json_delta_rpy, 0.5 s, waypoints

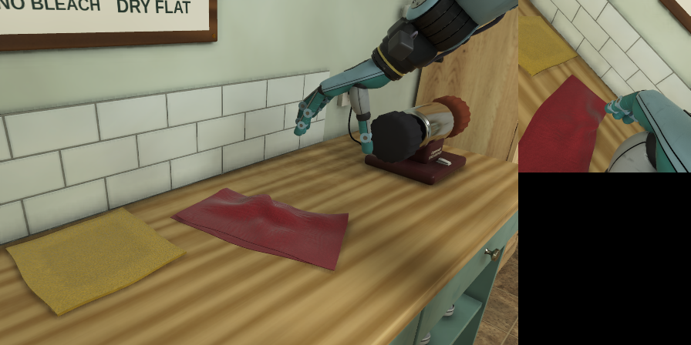R 591 -446 1083, 8 -4 -100, 88 -47 9, 96, tips 15 -12 123, 21 106 124, 4 107 125, -12 107 121, -28 105 102. Camera 710 195 1285, 0 -92 -39, -100 -2 3

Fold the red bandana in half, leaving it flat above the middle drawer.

{"done": true}
